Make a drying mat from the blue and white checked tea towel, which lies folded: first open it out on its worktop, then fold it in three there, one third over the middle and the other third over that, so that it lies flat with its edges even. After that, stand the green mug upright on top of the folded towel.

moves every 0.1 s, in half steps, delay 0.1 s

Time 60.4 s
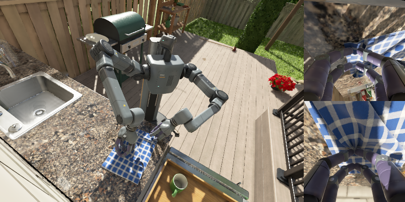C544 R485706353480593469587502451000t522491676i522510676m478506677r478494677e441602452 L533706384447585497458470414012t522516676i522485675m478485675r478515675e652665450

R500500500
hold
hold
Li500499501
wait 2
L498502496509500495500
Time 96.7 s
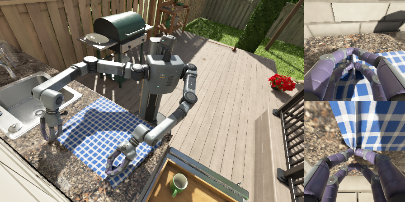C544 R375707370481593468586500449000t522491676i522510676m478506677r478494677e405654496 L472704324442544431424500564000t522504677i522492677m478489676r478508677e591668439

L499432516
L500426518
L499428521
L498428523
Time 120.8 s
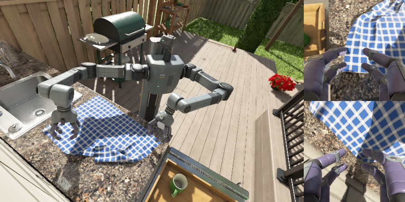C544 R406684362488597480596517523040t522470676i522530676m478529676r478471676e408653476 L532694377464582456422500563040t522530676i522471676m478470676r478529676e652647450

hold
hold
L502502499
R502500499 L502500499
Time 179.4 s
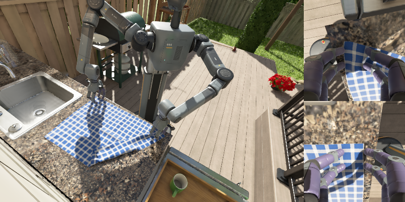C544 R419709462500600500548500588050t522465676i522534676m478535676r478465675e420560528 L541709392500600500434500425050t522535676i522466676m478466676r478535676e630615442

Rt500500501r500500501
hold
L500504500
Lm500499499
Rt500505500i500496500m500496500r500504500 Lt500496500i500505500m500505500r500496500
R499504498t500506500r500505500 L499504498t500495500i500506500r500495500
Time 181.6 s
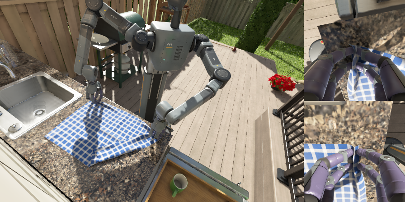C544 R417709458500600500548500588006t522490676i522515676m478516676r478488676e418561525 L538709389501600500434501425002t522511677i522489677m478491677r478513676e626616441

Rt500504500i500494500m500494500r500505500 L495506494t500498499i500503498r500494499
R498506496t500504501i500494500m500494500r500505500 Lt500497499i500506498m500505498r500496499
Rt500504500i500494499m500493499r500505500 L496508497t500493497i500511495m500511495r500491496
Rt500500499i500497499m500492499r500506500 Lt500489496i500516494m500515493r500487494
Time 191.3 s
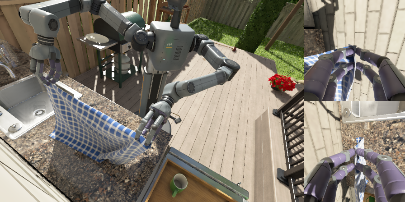C544 R384619396482593469547536580000t522494676i522513677m478511677r478492676e419556521 L508619324452529418485404475000t522509677i522490677m478492677r478512677e629598440

R475448452480500510500 L475448452495500503500
R474456453481500512500 L474454453495500503500
R472458454480500513500 L474458453495500503500
R474458453480500513500 L475460452495500503500
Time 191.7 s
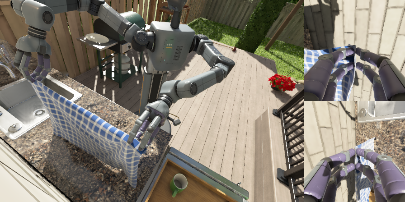C544 R378607385475586457544550575000t522494676i522513677m478511677r478492676e418557518 L502608313451526417487403478000t522509677i522490677m478492677r478512677e617593438

R474458455480500510500 L476460454495500503500
R474460455480500510500 L476460454495500503500
R474462459481500512500 L477462456495500503500
R485476476 L485478472
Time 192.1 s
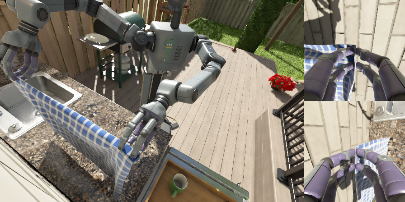C544 R372598374468577445539564566000t522494676i522513677m478511677r478493676e416558514 L496598303450523416488403481000t522509677i522490677m478492677r478512677e602591437

R496490493
R503496501
R505496502498500501500
R504498503
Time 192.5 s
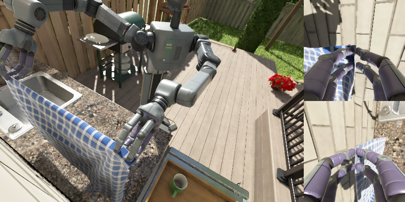C544 R371596372467575443538566565000t522494676i522513677m478511677r478493676e416558513 L495597301450522416488402482000t522509677i522490677m478492677r478512677e595592438

hold
hold
hold
hold
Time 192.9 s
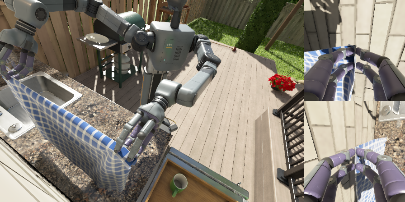C544 R371596372467575442538567564000t522494676i522513677m478511677r478493676e416558513 L495597301450521416489402482000t522509677i522490677m478492677r478512677e595592438

hold
hold
hold
hold
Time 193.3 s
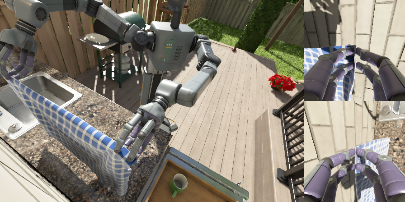C544 R371596372467575442538567564000t522494676i522513677m478511677r478493676e416558513 L495597301450521416489402482000t522509677i522490677m478492677r478512677e595592438

hold
hold
hold
hold
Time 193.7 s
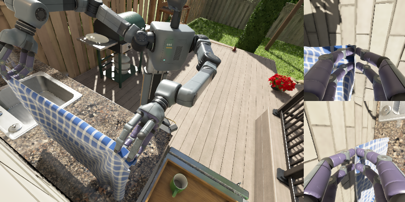C544 R371596372467575442538567564000t522494676i522513677m478511677r478493676e416558513 L495597301450521416489402482000t522509677i522490677m478492677r478512677e595592438

hold
hold
hold
hold
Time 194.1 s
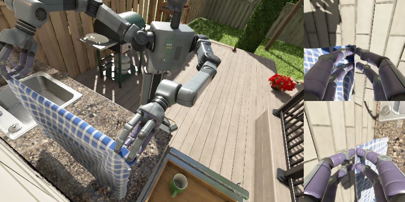C544 R371596372467575442538567564000t522494676i522513677m478511677r478493676e416558513 L495597301450521416489402482000t522509677i522490677m478492677r478512677e595592438

hold
hold
hold
hold
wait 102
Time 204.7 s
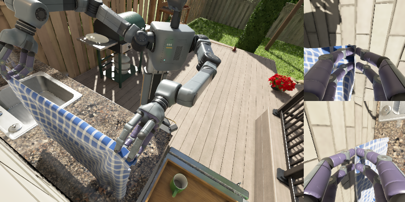C544 R371596372467575442538567564000t522495676i522513677m478511677r478492676e416558513 L495597301450521416489402482000t522509677i522490677m478492677r478512677e595592438

hold
hold
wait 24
R519514479 L521516485499500503500
R535532459 L543532469497500504500
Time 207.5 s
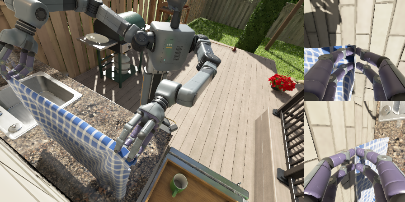C544 R372597371467575442538567564000t522495676i522513677m478511677r478492676e416558512 L496598300450521416489402482000t522509677i522490677m478492677r478512677e595593438

R543540449 L551540460
R545538452 L551542463498500501500
R539544475504500498500 L543546483502500499500
R533552503507500496500e496506488 L536550504507500496500
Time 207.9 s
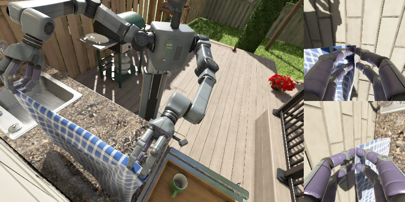C544 R380605361467575443538566565000t522495676i522513677m478511677r478492676e415558506 L506607292450521416490402482000t522509677i522490677m478492677r478512677e596600438

R529556530512500492500 L528554528513500491500
R526562547515500490500 L526558543520500487500
R528562560519500488500 L527558553524500485500
R532560567522500486500 L528560562528500484500
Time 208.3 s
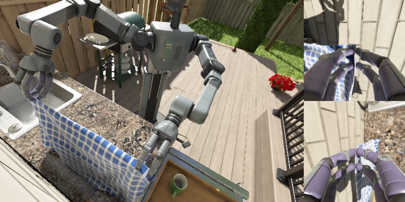C544 R387619369471582451542557571000t522495676i522513677m478511677r478492676e415558506 L512620299452534419483406471000t522509677i522490677m478492677r478512677e606601437

R532560571524500485500 L529558569528500484500
R529562575524500485500 L527558569528500485500
R523562576526500484500 L521560572529500483500
R517560577526498484500 L516558575528500484500
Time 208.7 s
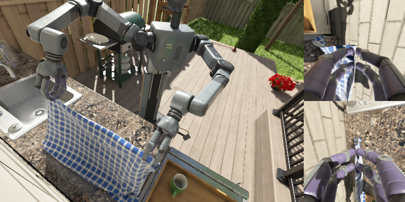C544 R394633385481592466547539579000t522495676i522513677m478511677r478492676e416557511 L518634314458554427473416454000t522509677i522490677m478492677r478512677e620599438

R515562578526498484500 L514560576528500484500
R513562579527500486500 L514560576528502484500
R517562577527500486500 L512560575528502485500e513494503
R518564574524500485500e498506505 L515562573528500485500
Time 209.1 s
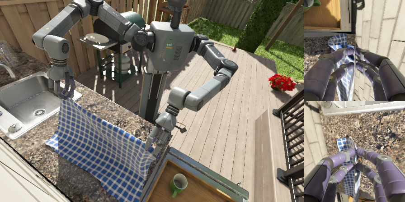C544 R398647403491598484550518585000t522495676i522513677m478511677r478492676e417556515 L522648331465571439464430439000t522509677i522490677m478492677r478512677e626599439

R518566574522500486500e499508507 L517562572529500483500
R520568573520500487500e501504506 L518566574529500483500
R519566571520500490500e499500503 L517566572529500483500
R520568570518500491500 L520568570529500483500
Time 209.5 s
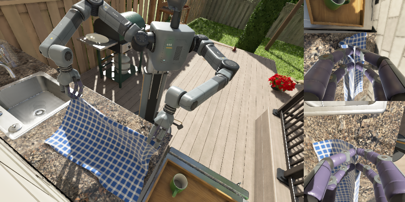C544 R402663420501600500551499586000t522495676i522513677m478511677r478493676e418557517 L526663348474586455457449426000t522509677i522490677m478492677r478512677e628599440

R526570568512500494500 L524568569529500483500
R529570566507500496500 L529570566528500484500
R532570567 L530570563528500485500
R534572566 L534572561528500485500
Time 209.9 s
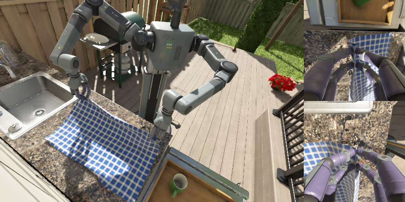C544 R409680437505600508550490586000t522495676i522513677m478511677r478493676e418556519 L533681365487596477452473417000t522509677i522489678m478492677r478512677e629603440

R535572563498500501500e506502515 L533570560526502484500
R535568559e503504514 L531570556522500486500
R531562552495500503500 L527564549519500488500
R526556545491500505500 L524558542513500491500
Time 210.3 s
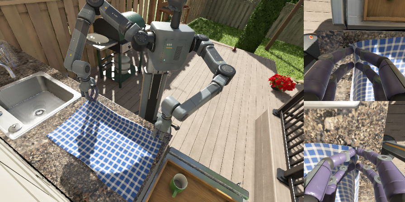C544 R416694448505600507550492586000t522495676i522513677m478511677r478493676e419557521 L539694377495600492450490414000t522509677i522489678m478492677r478512677e628608440

R525550539491500505500 L521552536511500495500
R523544536493500504500 L521546532509500495500
R516534528495500503500 L515536524507500496500
R511526517e496504497 L508524516
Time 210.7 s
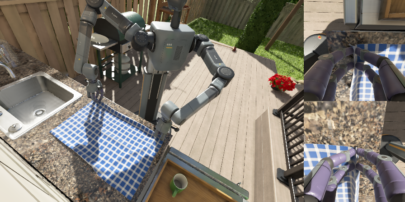C544 R421706457501600500550499586000t522495676i522513677m478511677r478493676e420556521 L544706385500600500449500414000t522509677i522489678m478492677r478512677e630613442

R506520512e495508496 L506520512
R505516511e495504494 L505518511
R504508507e497502495 L505510506
R502504504501500502500e498502496
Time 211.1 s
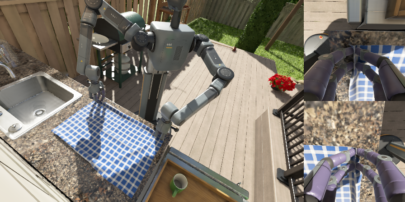C544 R422709459501600500550500586000t522495676i522513677m478511677r478492676e419557521 L545709387500600500449500414000t522508677i522489678m478492677r478512677e631614442

hold
hold
hold
R501504502t500509496i500484493m500486494 L504508503m500516493r500485494
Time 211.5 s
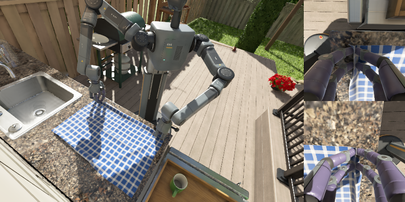C544 R422709459500600500550500586000t522495676i522513677m478511677r478492676e419557521 L545709387500600500449500414000t522508677i522489678m478492677r478512677e631614442

R505504504t500500498i500493495m500494496r500504497 L505506504t500498497i500508495m500506495r500494496
R505504506t500483500i500509498m500511499r500486500 L505506504t500514499i500490498m500488498r500510499
R503504505t500472500i500520499m500522499r500475500 L503506505t500521500i500477499m500475499r500521500
R503502505t500474501i500522501m500523501r500474501 L503502505t500525501i500475500m500474500r500524501
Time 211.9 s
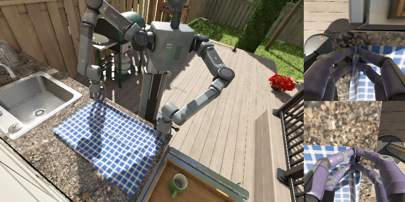C544 R422709460500600500550500586011t522486675i522516675m478515675r478486675e419556521 L546709388500600500449500414010t522515675i522486675m478487675r478516675e632614443

R503500505t500479501m500518501r500482501 L503502505t500521500i500481500m500483500r500517500
R503500505t500487500m500507500r500489500 L503502505t500514500i500489500m500494500r500511500
R502502504m500502500r500495500 L502502504t500508500i500496500r500507500
R502502504i500498500m500499500r500499500 L504502503i500499500m500501500r500502500
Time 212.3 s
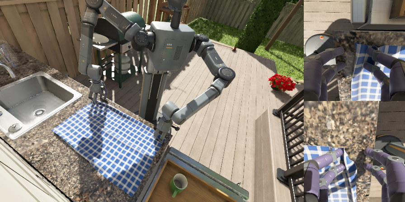C544 R423709462500600500550500586056t522459676i522534676m478535676r478463676e419556521 L547709390500600500449500414059t522541676i522463676m478466676r478537675e633614443

R503500505t500506500i500493499m500494499r500508499 L505502504t500495499i500507499m500505499r500493499
R504500507t500511499i500489498m500489498r500513498 L505502504t500490499i500512498m500510498r500487498
R505502506t500511498i500489497m500488497r500514497 L503500505t500489499i500513498m500511498r500486498
R505500504t500508499i500492498m500491498 L503500505t500492499i500510498m500509498r500489498
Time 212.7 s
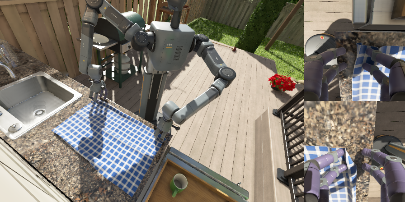C544 R424709463500600500550500586040t522467675i522526675m478527674r478472674e420555521 L547710390500600500449500414044t522535675i522472674m478473674r478529674e634614443

R503500505i500497500m500496500r500504500 L503500505t500495500r500494500
R503500505t500501501i500500501m500500501r500500501 L503500505i500502501m500502501r500498501
R505500504t500500501r500499502 L504498507t500499501i500499502m500499502
R505500506i500501501m500502501r500499501 L505498506r500501501
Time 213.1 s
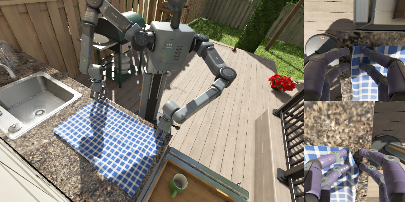C544 R424709464500600500550500586030t522472675i522522674m478522674r478477674e420555521 L548710392500600500449500414031t522528675i522478674m478479674r478522674e635614444

R504498507i500501501m500502501r500499501 L505498504
R501490502i500501501 L501490502
R498478496m500501501r500499501 L498478496i500499501m500499501
R491468487502500499500t500497501i500508501m500507501r500493501 L491468487498500501500t500503501i500492501m500491501r500508501
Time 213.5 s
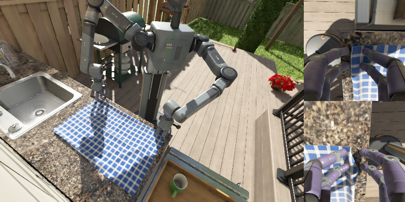C544 R425708464500600500550500586032t522472675i522523675m478524675r478476675e421554522 L549708392500600500449500414032t522528675i522477675m478478675r478523675e636613444

R485462476503500496500t500493501i500511501m500510501r500490501 L486462478496500502500t500506501i500489501m500488501r500511501
R481458467506500495500e504502512 L482458469495500503500
R480458465507500496500m500505500r500495500e499504507 L481458467495500503500
R488474477t500499500 L487474480496500502500
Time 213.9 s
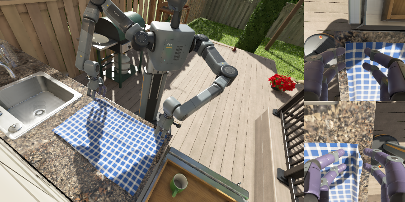C544 R422699459502600503550496586048t522466676i522533676m478533676r478467676e423552525 L545699387498600497449497414048t522534676i522467676m478467676r478533676e635610443

L496492493t500501500
Ri500501500 Lr500501500
hold
hold
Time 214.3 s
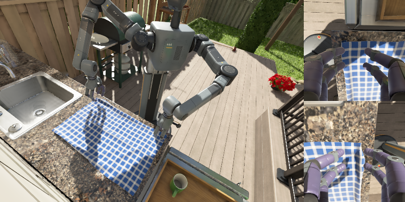C544 R421697457503600505550495586050t522465676i522534676m478534676r478466676e423552525 L544697385498600496449496414050t522535676i522466676m478466676r478534676e634609442

hold
R490520485498500501500 L488520486502500499500
R483540471495500503500 L477540473505500497500
R481546467495500503500 L474546471507500496500
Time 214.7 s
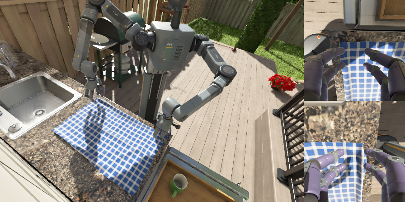C544 R420700455502600503550496586050t522465676i522534676m478534676r478466676e421554524 L543700383498600497449497414050t522535676i522466676m478466676r478534676e632610442

R483542471495500503500 L477540473505500497500
R490530485 L487530484
R499518498 L498520496
R506510508 L505512506
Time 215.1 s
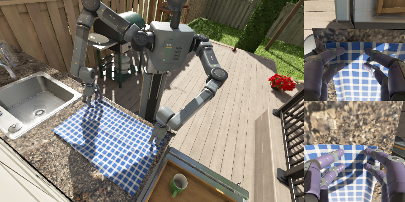C544 R416709450501600501550499586050t522465676i522534676m478534676r478466676e416560516 L539709378500600501449501414050t522535676i522466676m478466676r478534676e620615440

R510508515 L510510515
R516506526e506494512 L516506526i500499500
R521504536 L521506536
R526504541 L526506543m500499500
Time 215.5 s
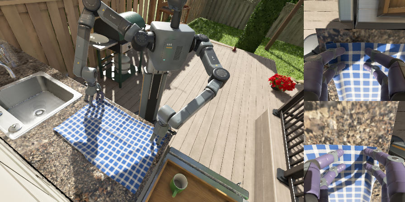C544 R419709455500600500550500586049t522465676i522533675m478534676r478466676e417558518 L541709383500600500449500414048t522535676i522467676m478466676r478535676e626615441

R526504543i500503501 L528506542i500497500
R526504543t500502500 L526506543m500498500
R523504540i500504501 L523506540i500496501
R516504526 L515504524
